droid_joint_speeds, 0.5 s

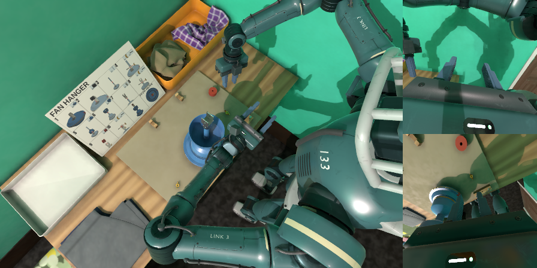R joints 99 37 -118 91 112 -65 72, 465 -159 226, -15 17 -97, -45 -89 -9, 32. L joints 82 36 -122 120 51 32 12, 285 -72 336, -15 -99 8, -99 15 0, 60. Torso joints 505. Base. Camera 280 296 1059, 17 -25 -95, -82 -58 0

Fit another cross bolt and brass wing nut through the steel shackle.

[-0.65, -0.30, 0.08, -0.78, 0.31, -0.05, -0.38, 0.71, 0.00, 0.00, 0.00, 0.00, 0.00, 0.00, 0.00, 0.46, 0.002, 0.000, 0.000, 0.000]
